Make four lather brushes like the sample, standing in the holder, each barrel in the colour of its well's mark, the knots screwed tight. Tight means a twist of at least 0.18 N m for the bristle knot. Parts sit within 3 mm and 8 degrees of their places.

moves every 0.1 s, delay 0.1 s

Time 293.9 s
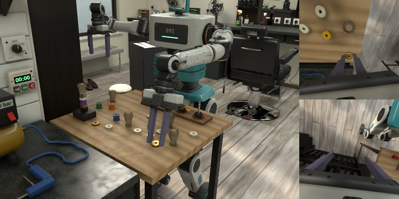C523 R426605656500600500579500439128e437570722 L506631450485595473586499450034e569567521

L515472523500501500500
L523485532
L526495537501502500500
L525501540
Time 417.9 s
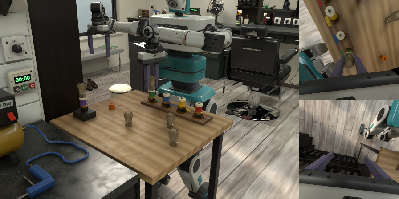C523 R427605656500600500579500439128e437571722 L502625569500600500415500447037e563562523

hold
hold
hold
L501504500499512500500
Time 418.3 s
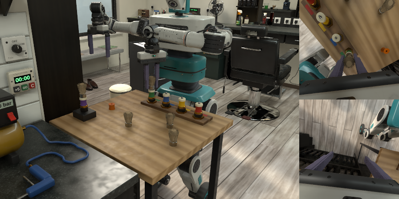C523 R427605656500600500579500439128e437571722 L502625569500600501408500461037e563562523

L501503500499525500500
L500503500500537500500e500501500
L500503500500546500500e500501500
L500503500500550500500e499504500
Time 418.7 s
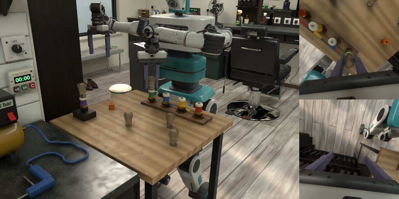C523 R427605656500600500579500439128e437571722 L503625569500600500401500485037e563562523

L500503500500551500500e499505500
L500503500500551500500e499504500
Re499501499 L500503500500551501500e501504500
L499503500500551500500e500503500
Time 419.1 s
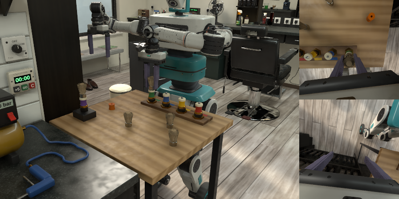C523 R427605656500600500579500439128e437570722 L503625569500600500423500564037e562564523

L499503501501551500500e500505500
L499503501501551500500e499505500
Re500499500 L500503501501550500500e500504499
L500503501500542500500
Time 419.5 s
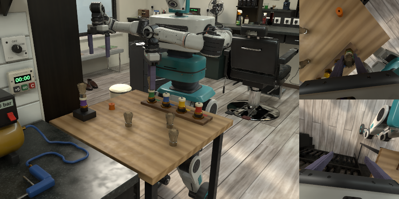C523 R427605656500600500579500439128e437570722 L503625569500600500480500598037e562565523

L500503500500531500500
L500503500501517500500
hold
L500503500500501500500
